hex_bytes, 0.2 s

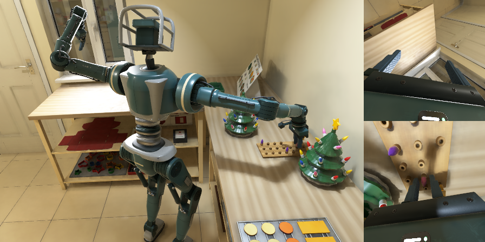R 589 795 1053, 17 99 2, -10 0 99, 26. L -663 297 1490, -51 77 39, -66 -64 40, 110. Base. Camera 835, -2 51 86, 100 5 0

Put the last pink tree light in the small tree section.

800800800800800800EC9800800800800800800000800800800
